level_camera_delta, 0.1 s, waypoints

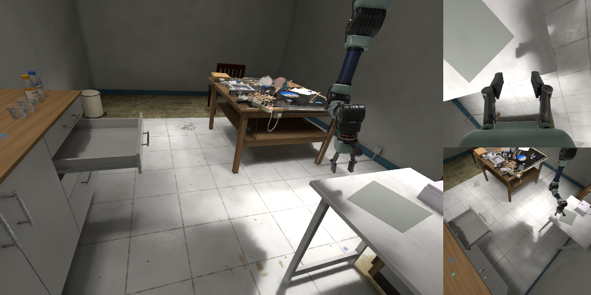R 549 451 682, 20 97 -11, -97 21 8, 55. Base. Camera 1368, 5 51 86, 99 -11 0

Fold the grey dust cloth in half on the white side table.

R512501497497509494490 B500499500
